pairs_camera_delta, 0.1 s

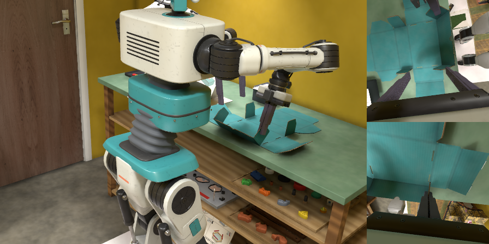R 300 35 1595, -28 94 19, 63 33 -70, 2. L 205 -102 1767, 11 93 34, -77 30 -57, 118. Base. Camera 722, 4 -92 -40

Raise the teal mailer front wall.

R: position x=+9 y=+3 z=+10 rotation rx=-7.7 ry=-4.0 rz=+8.5 grip=-1 | L: position x=+1 y=+0 z=+0 rotation rx=-0.1 ry=+0.0 rz=+0.0 | base forward=+0 left=+0 turn_left=+0.0
